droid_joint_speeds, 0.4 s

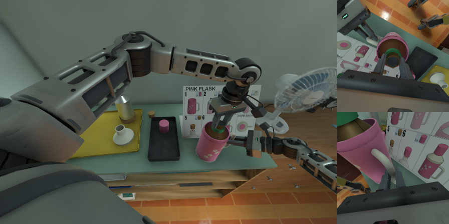R joints 55 35 -76 64 -45 52 -92, 520 -76 100, 7 88 -47, 100 -8 0, 14. L joints 97 11 -101 81 -81 82 112, 466 -2 232, 0 0 -100, -68 73 0, 35. Torso joints 489. Base. Head 28 43. Camera 113 39 568, 65 34 -68, 47 -88 0

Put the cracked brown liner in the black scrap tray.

[0.00, 0.00, 0.00, 0.00, 0.00, 0.00, 0.00, 1.00, 0.15, 0.01, 0.11, -0.02, 0.13, 0.17, -0.02, 0.73, 0.000, 0.000, 0.000, 0.000, 0.00, 0.00]
